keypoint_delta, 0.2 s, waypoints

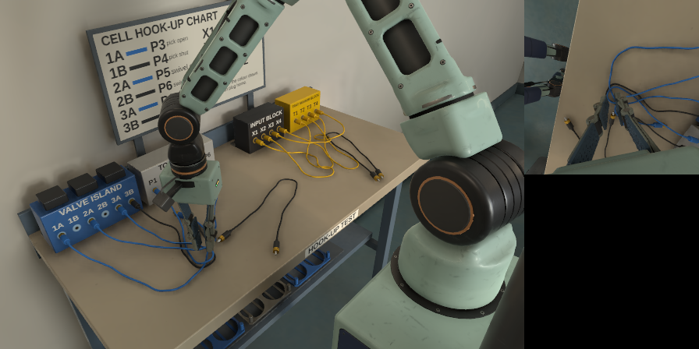R -142 557 605, 1 100 5, -98 0 19, 16. Base. Camera 620, -2 55 83, 100 4 0

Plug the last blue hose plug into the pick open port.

R491488479505500504510500520 B500500500
